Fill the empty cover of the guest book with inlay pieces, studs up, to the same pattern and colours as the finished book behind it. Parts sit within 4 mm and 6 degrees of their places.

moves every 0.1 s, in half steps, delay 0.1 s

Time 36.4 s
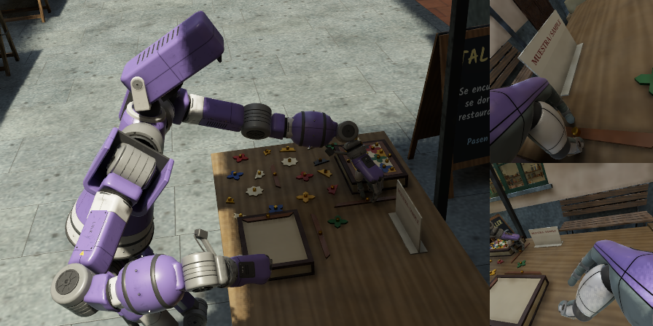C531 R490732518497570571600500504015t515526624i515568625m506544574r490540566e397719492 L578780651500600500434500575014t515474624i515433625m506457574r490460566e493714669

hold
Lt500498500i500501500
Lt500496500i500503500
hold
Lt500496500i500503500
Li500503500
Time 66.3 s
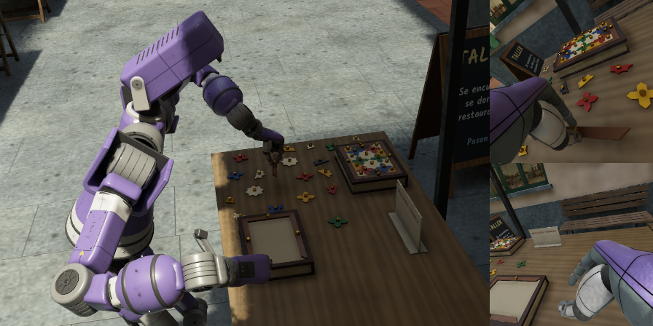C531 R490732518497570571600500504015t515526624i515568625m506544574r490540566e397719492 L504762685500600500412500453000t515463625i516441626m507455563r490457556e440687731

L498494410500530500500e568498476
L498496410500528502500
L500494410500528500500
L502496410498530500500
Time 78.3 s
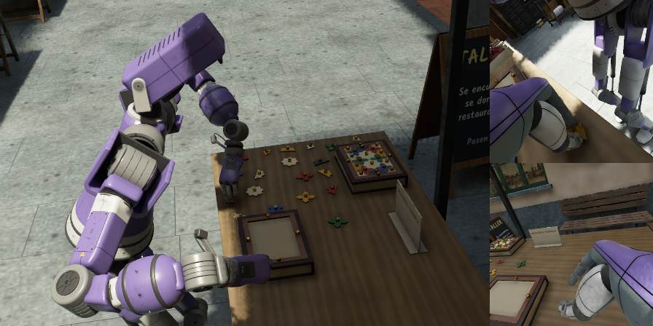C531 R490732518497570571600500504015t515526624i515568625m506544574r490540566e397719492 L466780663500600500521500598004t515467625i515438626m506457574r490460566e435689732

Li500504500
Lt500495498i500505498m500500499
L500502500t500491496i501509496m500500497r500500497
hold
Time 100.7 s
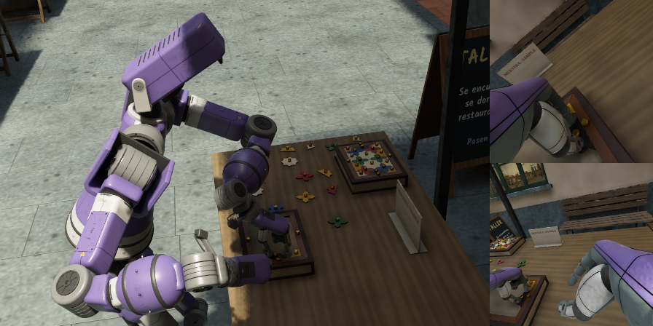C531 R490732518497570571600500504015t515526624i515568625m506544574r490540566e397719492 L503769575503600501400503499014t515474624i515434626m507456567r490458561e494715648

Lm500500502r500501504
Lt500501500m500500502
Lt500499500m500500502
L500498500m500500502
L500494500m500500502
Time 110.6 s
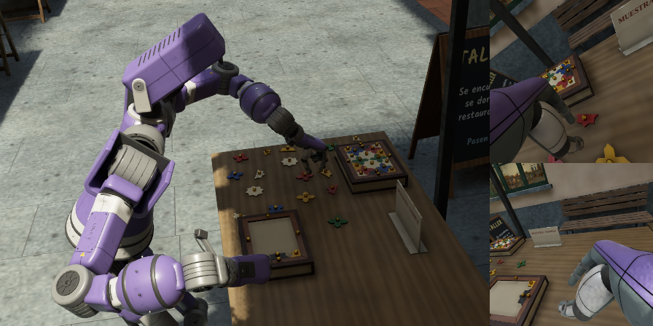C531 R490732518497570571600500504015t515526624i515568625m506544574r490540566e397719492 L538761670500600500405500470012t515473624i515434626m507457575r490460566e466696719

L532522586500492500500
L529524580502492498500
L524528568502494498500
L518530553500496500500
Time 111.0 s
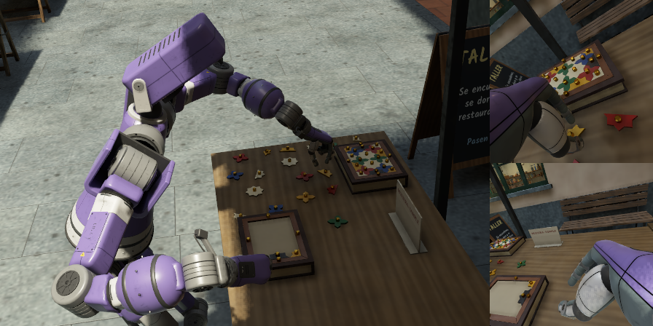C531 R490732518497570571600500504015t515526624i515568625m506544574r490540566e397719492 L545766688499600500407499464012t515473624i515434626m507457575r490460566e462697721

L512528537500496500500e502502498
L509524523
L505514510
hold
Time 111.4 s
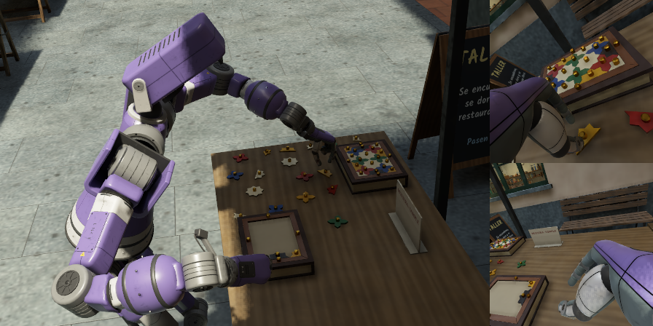C531 R490732518497571571600500504015t515526624i515568625m506544574r490540566e397719492 L548771697500600500408499462012t515473624i515434626m507457575r490460566e462698721

hold
hold
L500506500
L500512500
L502520500
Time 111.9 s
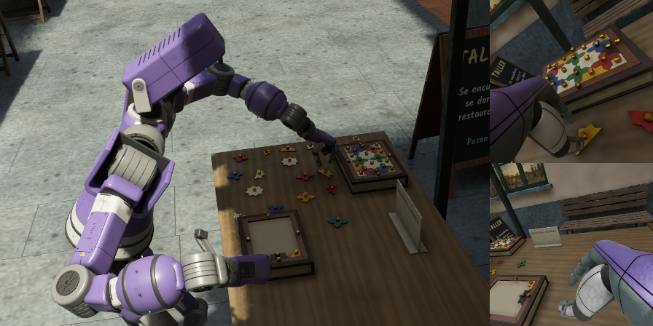C531 R490732518497570571600500504015t515526624i515568625m506544574r490540566e397719492 L548772697500600500408500462012t515473624i515434626m507457575r490460566e462698721

L502524502
L502524502
L502520498500500498500
L500516498
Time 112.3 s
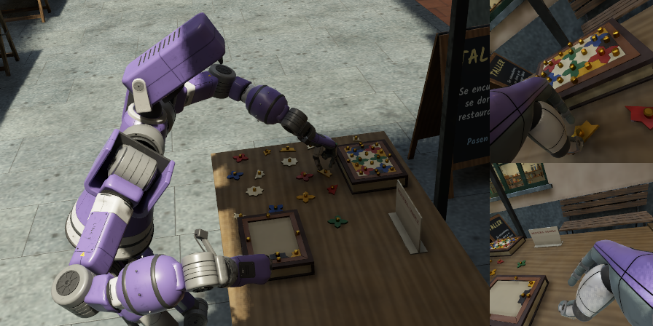C531 R490732518497571571600500504015t515526624i515568625m506544574r490540566e397719492 L548777697500600500408500462012t515473624i515434626m507457575r490460566e463700720

L500512500
L500506500
L500502500
hold
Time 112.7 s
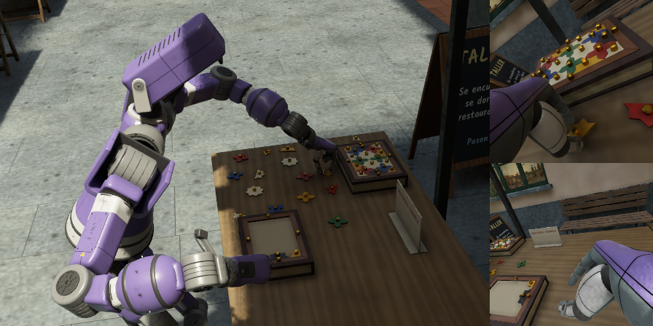C531 R490732518497570571600500504015t515526624i515568625m506544574r490540566e397719492 L548780697500600500408500462012t515473624i515434626m507457575r490460566e463701719

hold
Lt500494500i500506500
hold
Li500506500
Lt500496500i501506500
Lt500496500i501506500
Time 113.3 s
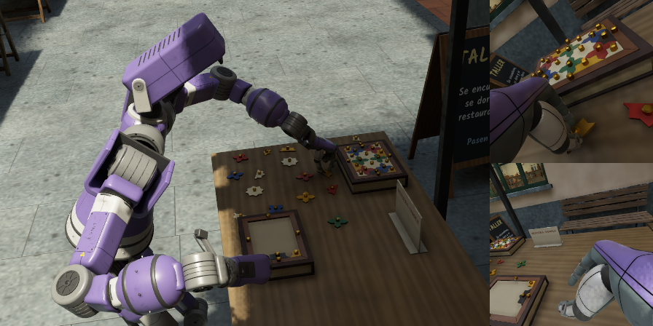C531 R490732518497570571600500504015t515526624i515568625m506544574r490540566e397719492 L548780697500600500408500462004t515467624i515439626m507457575r490460566e463701719

Lt500496500i501506500
Lt500498499i500504498
Lt500494498i501508497m500500498r500500498
Lt501491497i502509496m500500497r500500497
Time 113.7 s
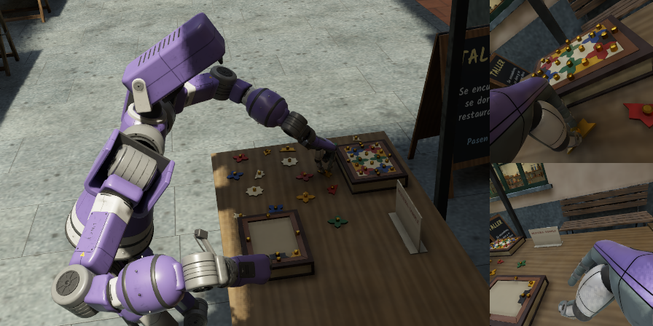C531 R490732518497570571600500504015t515526624i515568625m506544574r490540566e397719492 L548779697500600500408500462001t515466625i516442627m507457575r490460566e463701719

Li501508497m500500497
Lt501490497i501509497m500500497r500500497
Lm500500497r500500497
Lm500500497
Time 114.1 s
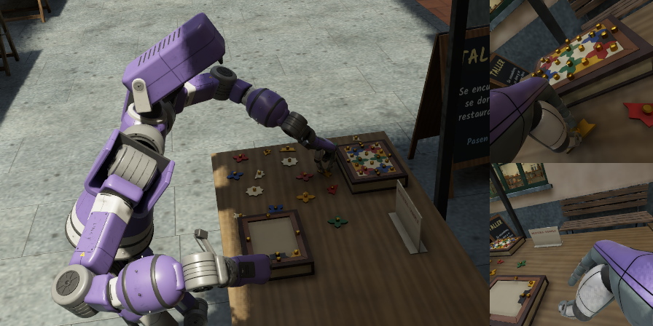C531 R490732518497570571600500504015t515526624i515568625m506544574r490540566e397719492 L548780697500600500408500462001t515466624i516443625m507457571r490460563e463701719

Lm500500497r500500497
hold
L500490500m500500497r500499497
L500474500
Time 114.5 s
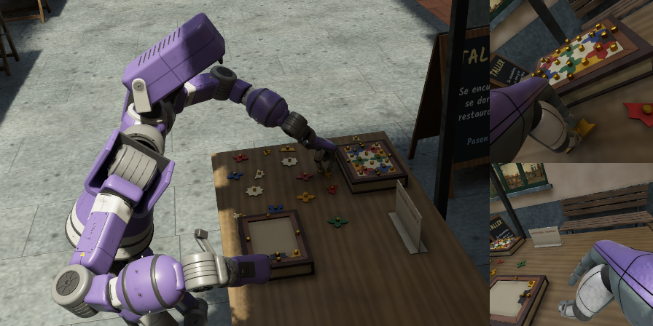C531 R490732518497570571600500504015t515526624i515568625m506544574r490540566e397719492 L548779697500600500408500462001t515465624i516443626m507456568r490459559e463701719

L496454496m500500497r500499498
L493438487500502500500
L484434471500504502500m500499497r500499499
L473440450500508502500e491474509
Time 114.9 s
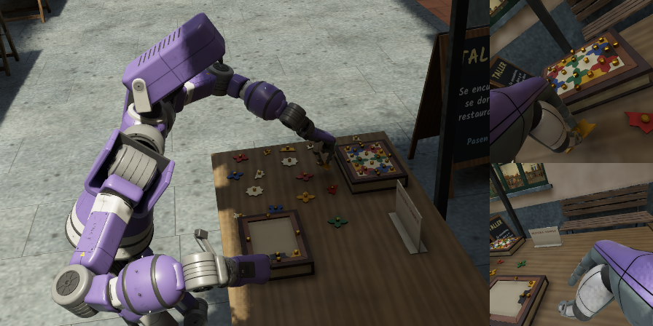C531 R490732518497570571600500504015t515526624i515568625m506544574r490540566e397719492 L547769695501600500407501463001t515465624i516443626m507456565r490458557e461698721

L464456433500510500500e496480506
L459476423500510500500
L457492419500510502500
L457496417500510502500
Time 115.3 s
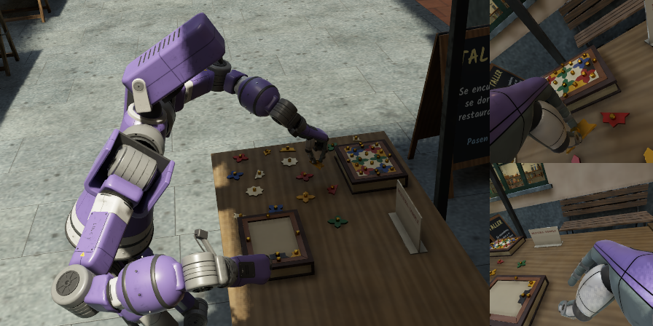C531 R490732518497570571600500504015t515526624i515568625m506544574r490540566e397719492 L539761681501600500405501469001t515465624i516443626m507455563r490458556e460695722

L457494417500510500500
L455496417500510500500
L455498417500510502500e527506480
L457498419498512502500e532506476
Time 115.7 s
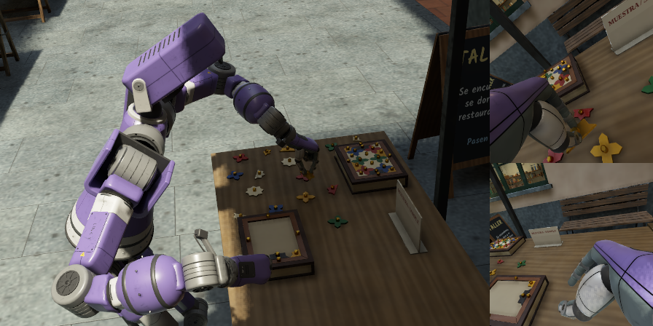C531 R490732518497570571600500504015t515526624i515568625m506544574r490540566e397719492 L530760663501600500403501476001t515465624i516443626m507455563r490458556e463697720

L459498419498512500500e534510474
L455502419500512502500e538516468
L457498421500512500500e539516462
L455500417500512500500e543518457
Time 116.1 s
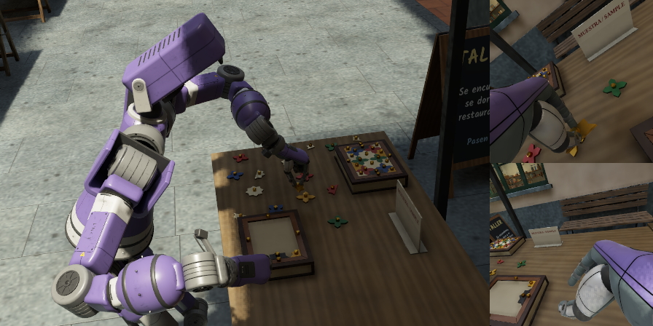C531 R490732518497571571600500504015t515526624i515568625m506544574r490540566e397719492 L521760646500600500401500484001t515465624i516443626m507455563r490458556e471699715

L457500419500512500500e545520451
L457500419500512502500e546520445
L457500419500512502500e544520439
L457500417500512500500e543522433
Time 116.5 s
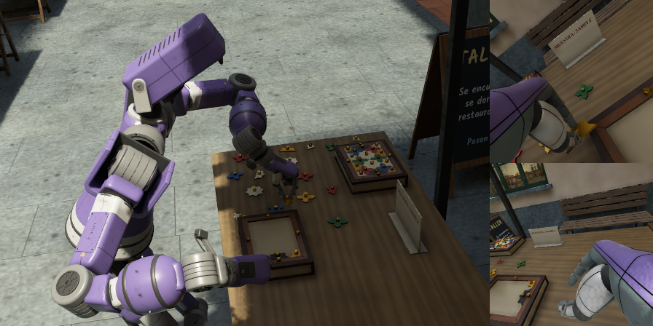C531 R490732518497571571600500504015t515526624i515568625m506544574r490540566e397719492 L512759629500600500400500493001t515465624i516443626m507455563r490458556e480703704

L459502421500512500500e539522428
L457500421500512502500e537522424
L455500417500512502500e536522416
L457502417500510500500e530524412
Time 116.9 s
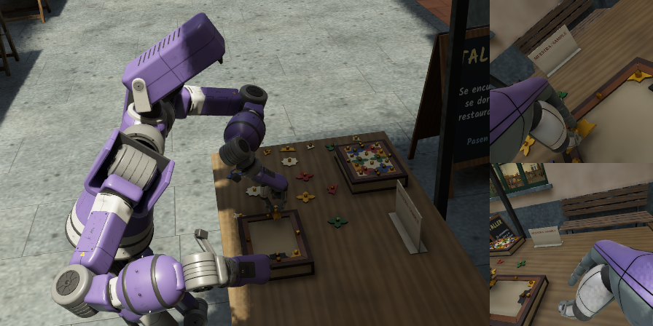C531 R490732518497571571600500504015t515526624i515568625m506544574r490540566e397719492 L503760612500600500400500502001t515465624i516443626m507455563r490458556e489708689

L459504421500510500500e522522411
L457504421500510500500e516522411
L461508427498508500500e509520418
L466516438498506500500
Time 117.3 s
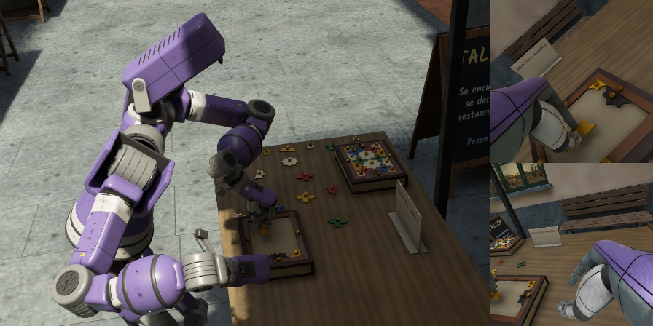C531 R490732518497571571600500504015t515526624i515568625m506544574r490540566e397719492 L494760595500600500400500509001t515465624i516443626m507455563r490458556e494712670

L477524458500504500500
L486526475
L491522487t502491497i501508497r500499499
hold
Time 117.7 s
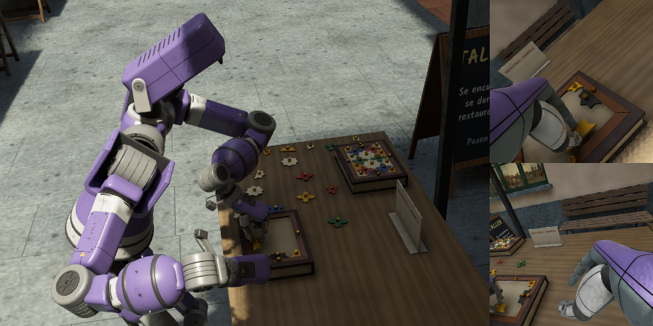C531 R490732518497571571600500504015t515526624i515568625m506544574r490540566e397719492 L489765586500600500401500511001t515465624i516443626m507455563r490458556e494717659

hold
hold
hold
L500502500
L500504502
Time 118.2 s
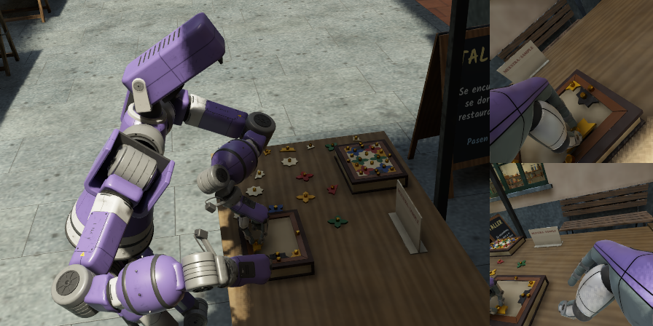C531 R490732518497570571600500504015t515526624i515568625m506544574r490540566e397719492 L489766586500600500401500511001t516465624i516443625m507455563r490457555e493718659

L500504502
L500504500
L500506500
L500506500
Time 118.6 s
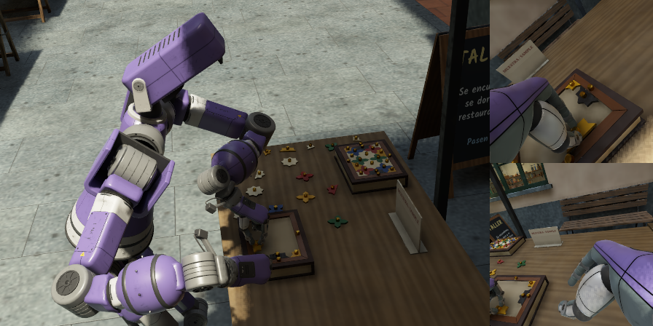C531 R490732518497570571600500504015t515526624i515568625m506544574r490540566e397719492 L489767586500600500401500511001t516465624i516443625m507455563r490457555e493718659

hold
L500504500
hold
L500504500
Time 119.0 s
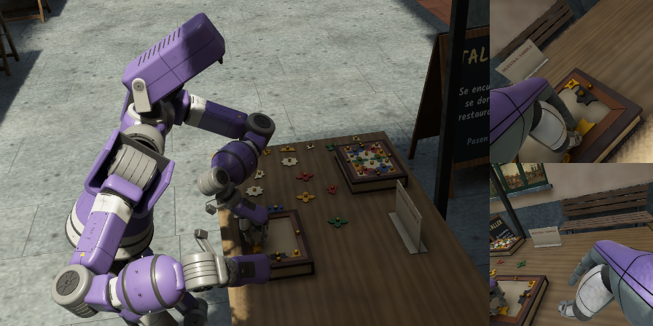C531 R490732518497570571600500504015t515526624i515568625m506544574r490540566e397719492 L489768586500600500401500511001t516465624i516443625m507455563r490457555e493718659

hold
L498502500
L498502500
L500502500
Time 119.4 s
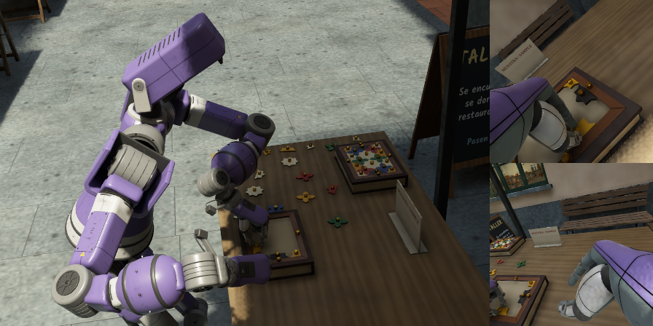C531 R490732518497570571600500504015t515526624i515568625m506544574r490540566e397719492 L489768586500600500401500511001t516465624i516443625m507455563r490457555e493719659

hold
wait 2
Lt501496499i501505499
Lt501500500i500501500
Lt500501500i500499500
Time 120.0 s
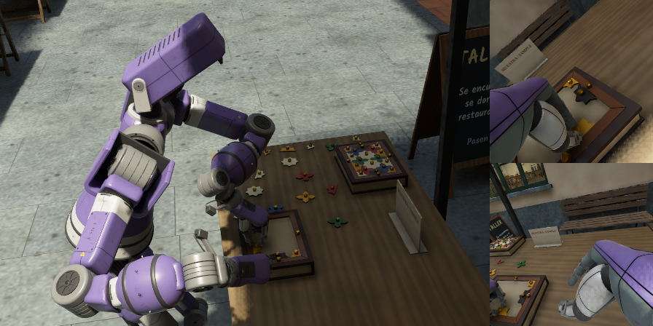C531 R490732518497570571600500504015t515526624i515568625m506544574r490540566e397719492 L489769586500600500401500511001t516465624i516442626m507455563r490457555e493719659

Lt500502500i500498500
Lt500502500i500498500
Lt500502500i500497500
Lm500500501r500500501
Li500497500m500502504r500502505
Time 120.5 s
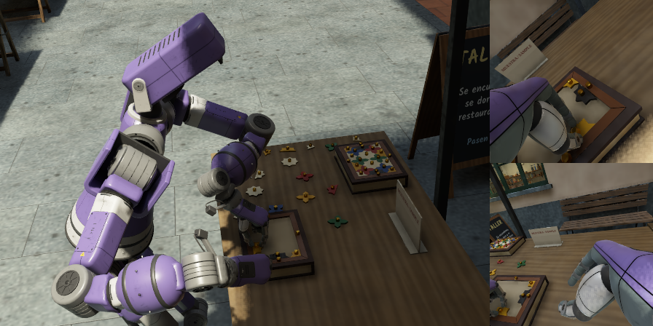C531 R490732518497570571600500504015t515526624i515568625m506544574r490540566e397719492 L489768586500600500401500511006t516468624i516439626m507455563r490457555e493719659

Li499498500m500501507r500501505
Lm500501505r500501505
L500498500r500501505
Lm499500502r500501505
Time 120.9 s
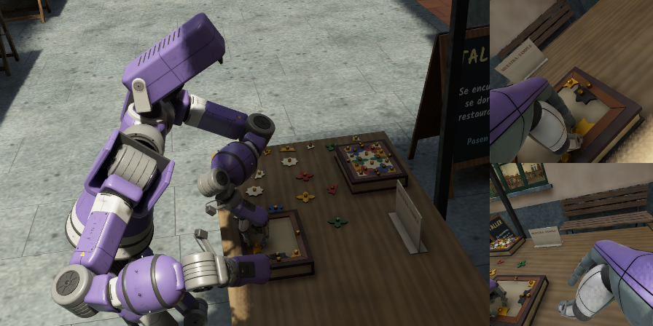C531 R490732518497570571600500504015t515526624i515568625m506544574r490540566e397719492 L489768586500600500401500511007t516469624i515437626m507457569r490458561e493719659

L500496500t499501500r500501504
L500492500m500500502r500501502
L500488500m500500502
L500486500m500500502
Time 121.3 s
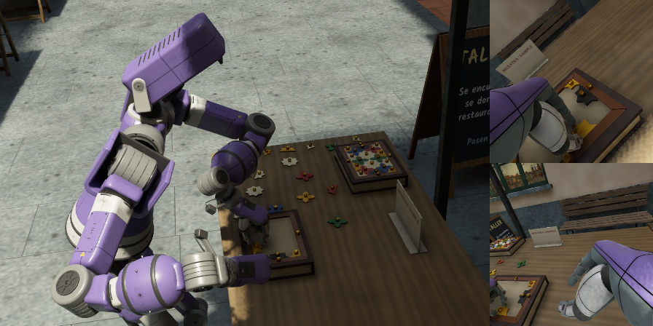C531 R490732518497570571600500504015t515526624i515568625m506544574r490540566e397719492 L489767586500600500401500511007t515469624i515437626m506457571r490460566e493719659

L500484500m500500502
L500482500m500500502e506486496
L500486500
Lm500499502
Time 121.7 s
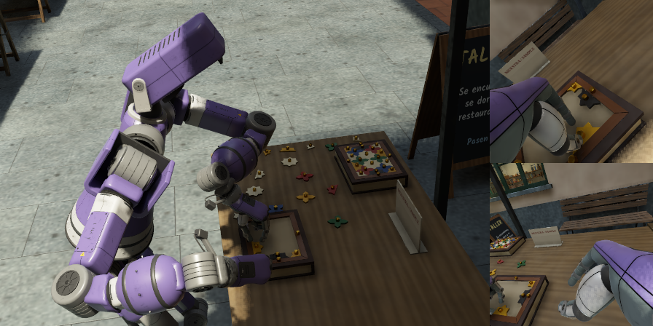C531 R490732518497570571600500504015t515526624i515568625m506544574r490540566e397719492 L489764586500600500401500511007t515469624i515437626m507457573r490460566e494717659

hold
hold
L505494514500498500500t500503500i500497499
L510488535500494500500
L516488557500492500500i500497500
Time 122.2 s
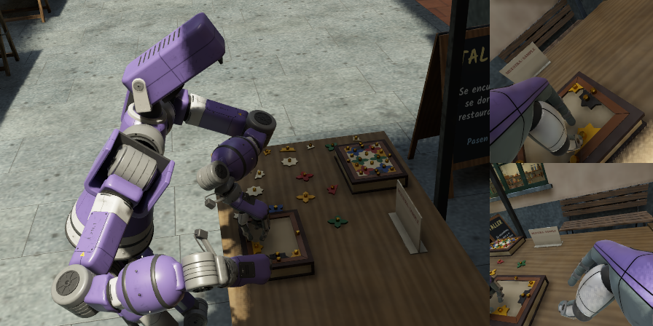C531 R490732518497570571600500504015t515526624i515568625m506544574r490540566e397719492 L489763587500600500401500511008t515470624i515437626m507456575r490460566e494716660

L523490574500490500500e493482576
L528494586500490500500e488476591
L530498590500490500500e479476599
L528498592500492500500e469478600
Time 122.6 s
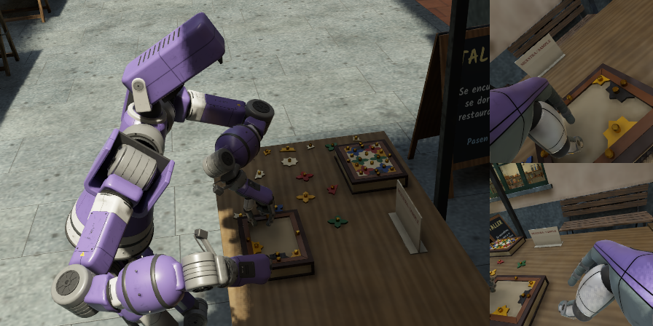C531 R490732518497570571600500504015t515526624i515568625m506544574r490540566e397719492 L494761602500600500400500504012t515472624i515434626m507456575r490460566e492712675

L530496594502492500500e461472602
L530498592502492500500e453470597
L530500592500490500500e446470593
L528500594500490500500e438470588
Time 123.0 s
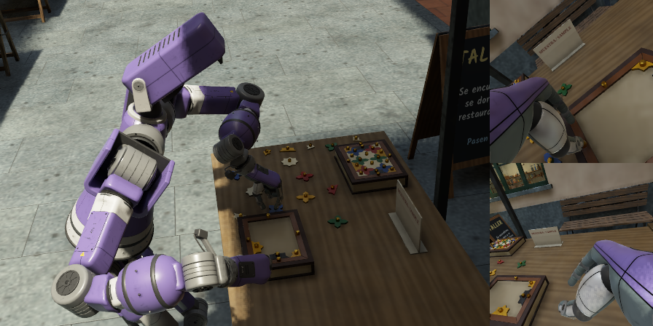C531 R490732518497570571600500504015t515526624i515568625m506544574r490540566e397719492 L500760622500600500400500498012t515472624i515434626m507456575r490460566e484707697

L528500594500490500500e434470582
L530498592500490500500e431470572
L532500594500490500500e427470565
L530498592500490500500
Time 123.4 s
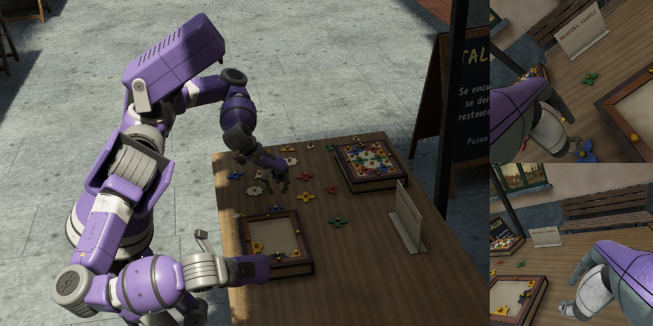C531 R490732518497570571600500504015t515526624i515568625m506544574r490540566e397719492 L506760642500600500400500491012t515472624i515434626m507456575r490460566e470701714

L530500594500490500500
L530500592500490500500
L530500594500490500500
L528500594500490500500
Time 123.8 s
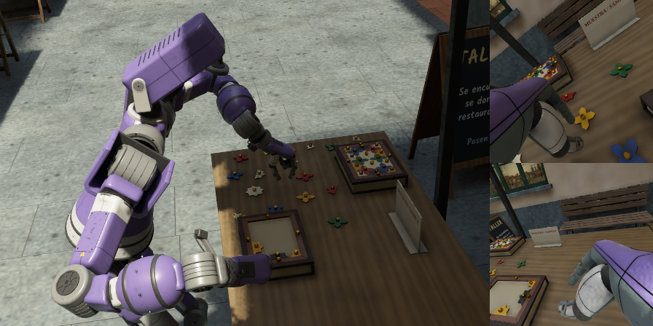C531 R490732518497570571600500504015t515526624i515568625m506544574r490540566e397719492 L513760662500600500401500484012t515472624i515434626m507456575r490460566e456695725

L528500594500490498500
L528500592502490498500
L528500592502490500500
L528500594500490500500
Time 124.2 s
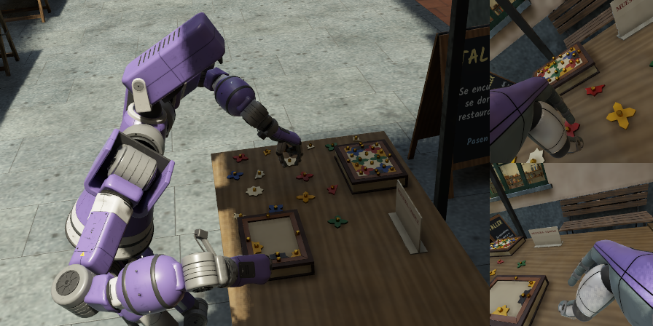C531 R490732518497570571600500504015t515526624i515568625m506544574r490540566e397719492 L519760681500600500403500477012t515472624i515434626m507456575r490460566e444692729

L528502594500488500500
L528500594500488500500
L528500592500490500500
L528506592500490498500
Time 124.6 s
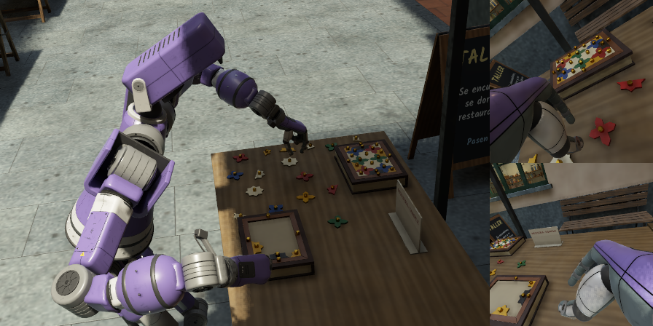C531 R490732518497570571600500504015t515526624i515568625m506544574r490540566e397719492 L525760701499600500405499469012t515472624i515434626m507456575r490460566e439690731

L530510592500490498500
L530516592500490500500
L528518592502490500500e516500497
L528520594502490498500
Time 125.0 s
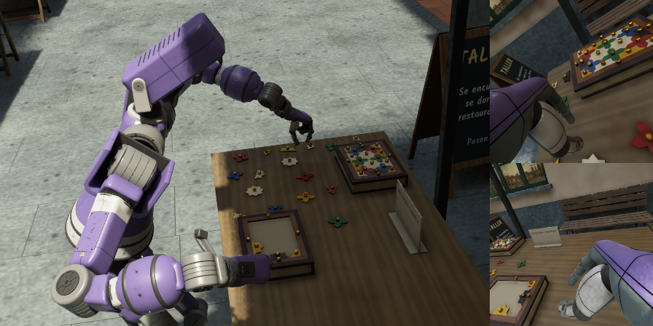C531 R490732518497570571600500504015t515526624i515568625m506544574r490540566e397719492 L531762721500600499407499462012t515472624i515434626m507456575r490460566e439690731

L530518590500490498500
L523524574500492500500
L520526557502494500500
L513528541502496498500
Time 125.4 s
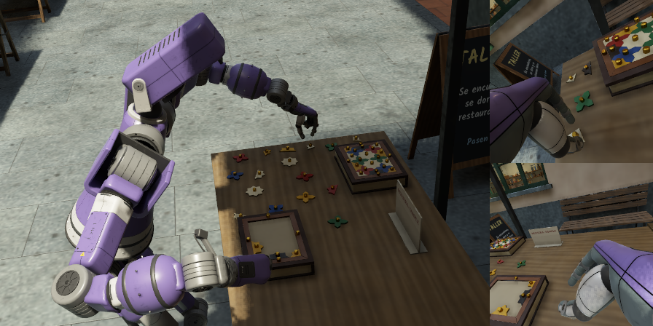C531 R490732518497571571600500504015t515526624i515568625m506544574r490540566e397719492 L536767739500600499410499456012t515472624i515434626m507456575r490460566e444691729

L508524525
L503516512500498500500
hold
hold
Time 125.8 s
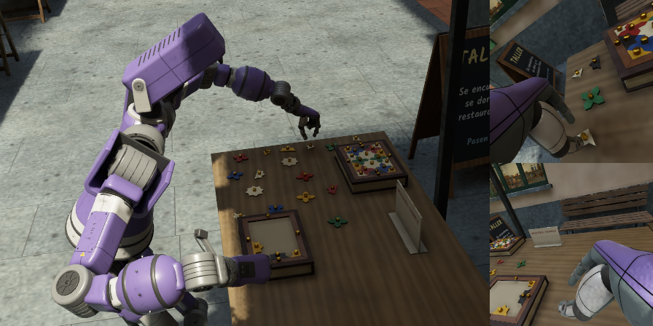C531 R490732518497571571600500504015t515526624i515568625m506544574r490540566e397719492 L539772745500600500411500454012t515472624i515434626m507456575r490460566e448694728

hold
L500506500
L500512500
L502520500
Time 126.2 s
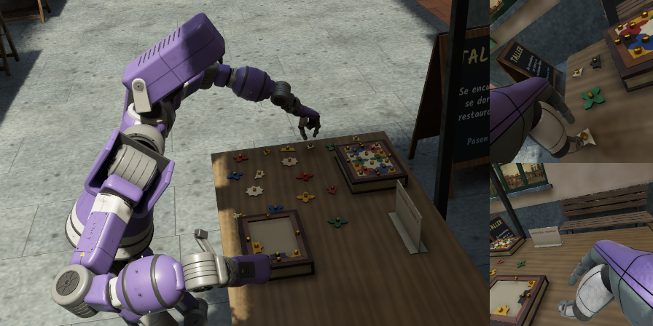C531 R490732518497570571600500504015t515526624i515568625m506544574r490540566e397719492 L538772745500600500411500454012t515472624i515434626m507456575r490460566e448694728

L502526500
L500528500
L500524500
L500516500502500498500
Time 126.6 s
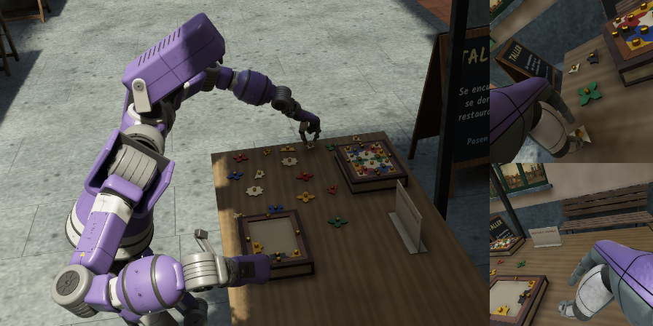C531 R490732518497570571600500504015t515526624i515568625m506544574r490540566e397719492 L539777745500600500411500454012t515472624i515434626m507456575r490460566e450696727

L500512500
L500506500500500500500
hold
hold
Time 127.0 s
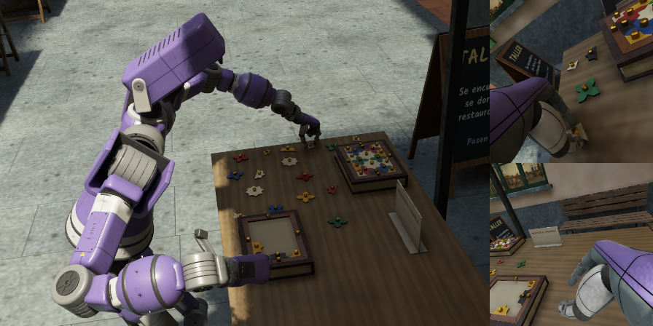C531 R490732518497570571600500504015t515526624i515568625m506544574r490540566e397719492 L539780745500600500411500454012t515472624i515434626m507456575r490460566e451697726

hold
Lt500495500i500505500
hold
Li500506500
Lt500496500i500506500
